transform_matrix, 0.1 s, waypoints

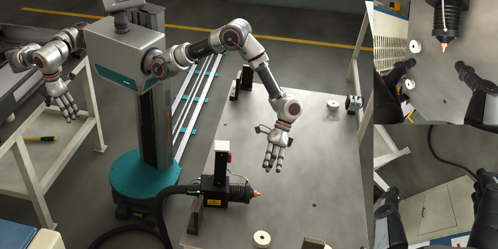R 508 75 282, 0 0 -100, 0 100 0, 126, tips 0 -75 145, 23 74 147, 0 74 147, -23 74 147. L 193 837 158, 64 2 -77, -69 -42 -59, 67, tips 0 43 145, 23 -100 131, 0 -42 147, -23 -102 130. Base. Camera 1212 1202 1210, -63 -45 -63, -58 81 0
right matrix: -1.000 0.000 0.000 0.508 0.000 1.000 0.000 0.075 0.000 0.000 -1.000 0.282; gripper: 0.126; thumb: 0.000 -0.075 0.145; index: 0.023 0.074 0.147; middle: 0.000 0.074 0.147; ring: -0.023 0.074 0.147
left matrix: 0.335 -0.689 0.643 0.193 -0.908 -0.419 0.024 0.837 0.253 -0.592 -0.765 0.158; gripper: 0.067; thumb: 0.000 0.043 0.145; index: 0.023 -0.100 0.131; middle: 0.000 -0.042 0.147; ring: -0.023 -0.102 0.130
base: 0.000 0.000 0.000

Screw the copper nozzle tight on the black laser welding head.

left matrix: 0.329 -0.689 0.646 0.173 -0.909 -0.416 0.020 0.841 0.255 -0.594 -0.763 0.215; gripper: 0.069; thumb: 0.000 0.044 0.145; index: 0.023 -0.103 0.129; middle: 0.000 -0.043 0.147; ring: -0.023 -0.103 0.129
base: 0.000 0.000 0.001
